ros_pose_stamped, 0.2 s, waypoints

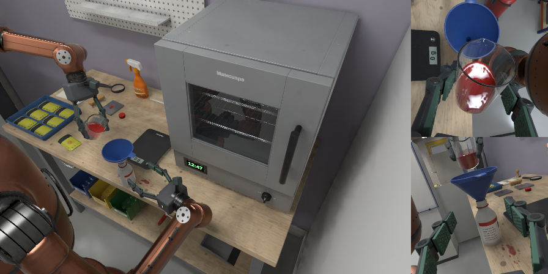R 408 -240 148, 18 98 0, 98 -18 0, 86. L 434 -30 264, -24 -30 -92, -95 26 16, 66. Camera -12 -759 933, 62 36 -70, 48 -88 -3
right_pose: {position: {x: 0.4075, y: -0.2398, z: 0.1480}, orientation: {x: -0.542, y: -0.453, z: -0.543, w: 0.454}}
right_gripper: {position: 0.0857}
left_pose: {position: {x: 0.4335, y: -0.0301, z: 0.2640}, orientation: {x: 0.606, y: -0.771, z: 0.045, w: 0.190}}
left_gripper: {position: 0.0658}

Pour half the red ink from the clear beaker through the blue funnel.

right_pose: {position: {x: 0.4072, y: -0.2405, z: 0.1481}, orientation: {x: -0.541, y: -0.452, z: -0.544, w: 0.455}}
left_pose: {position: {x: 0.4337, y: -0.0301, z: 0.2657}, orientation: {x: 0.605, y: -0.771, z: 0.048, w: 0.194}}
left_gripper: {position: 0.0564}
